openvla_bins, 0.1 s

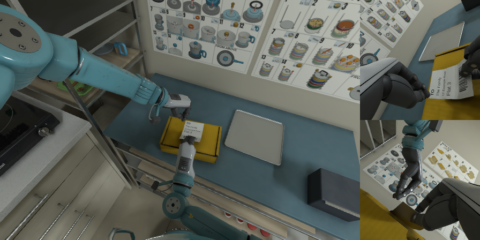R 36 73 614, 24 -38 89, 13 -90 -42, 0, tips 16 42 124, 17 53 125, 7 45 64. L 10 -8 655, 11 57 81, -90 41 -17, 0, tips 13 -49 121, 21 -46 124, 5 -50 125. Base. Head 0 52. Camera 621, 0 -62 -79

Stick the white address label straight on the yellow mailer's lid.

128 128 128 128 128 128 0 128 128 128 128 128 128 128 128 128 139 132 129 128 128 128 0 128 128 128 128 128 128 128 128 128 128 128 128 128 128
